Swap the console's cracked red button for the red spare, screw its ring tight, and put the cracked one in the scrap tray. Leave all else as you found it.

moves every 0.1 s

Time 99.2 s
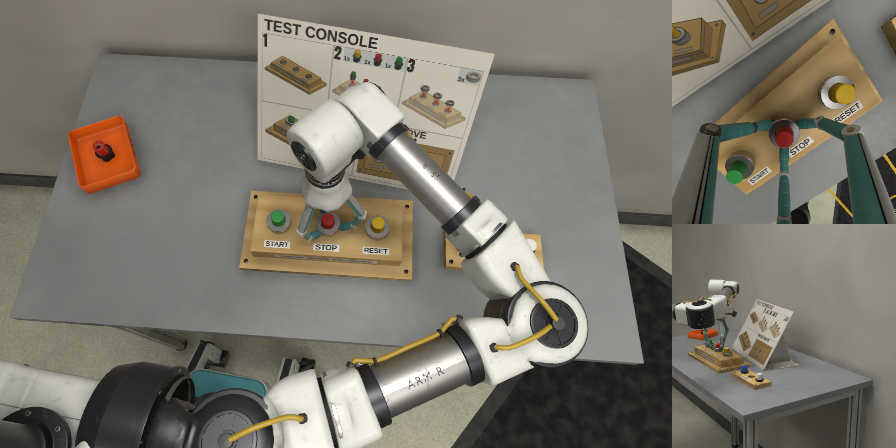C568 R496703332500600500520500402039t500475698i523513699m477513699e561646274

R499498498500573500500e501497496
R499498498500573500500
R499498498500574500500
R499498498500574500500
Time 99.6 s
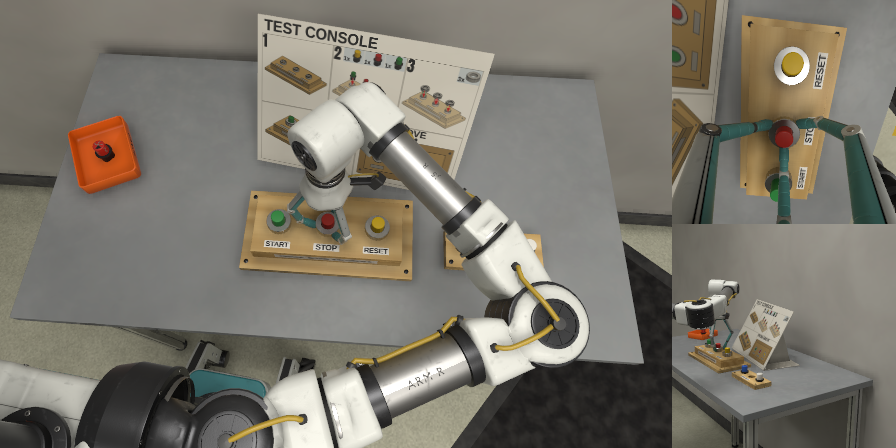C568 R496703332500600500445500417039t500475698i523513699m477513699e561646274

R499498499500574500500
R498498499500573500500
R498498499500573500500t500531489i458477479m541474479e501497497
R498498499500572500500
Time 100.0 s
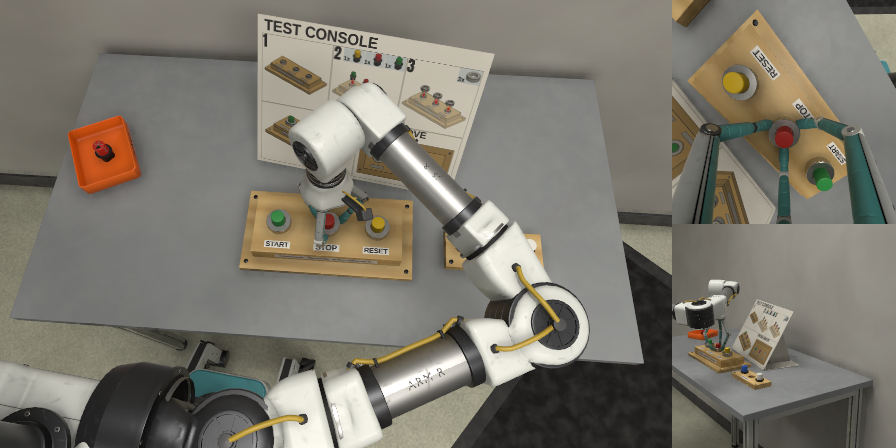C568 R496704332500600500402500480039t500475698i523514699m477513699e561646274

R498498499500567500500
R498498499500559500500
R498498499500541500500
hold
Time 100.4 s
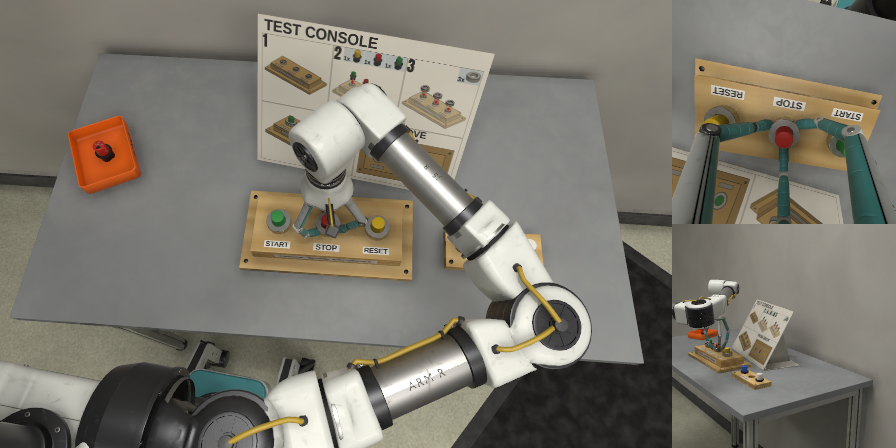C568 R496704332500600500410500544039t500474698i522514698m477513699e562645274

hold
hold
hold
hold
R499498499500499500500t500524493i468481487m533481486
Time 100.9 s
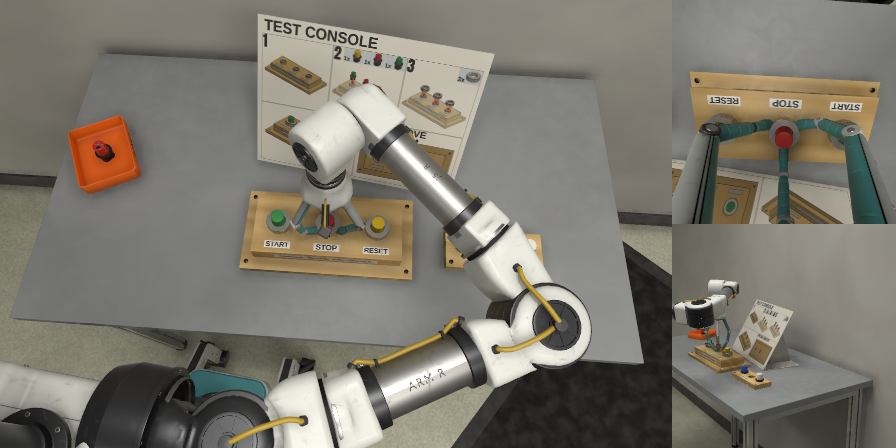C568 R496704332499600500414499551039t500474698i522514698m477513699e562645274

R499498499500497500500t500508498i489493497m512493497
R499498499500495500500t500499500i501500500m499500500
R499498499500491499500t500499500i501501500m499501500
R499498499500479499500t500499500i501501500m499501500
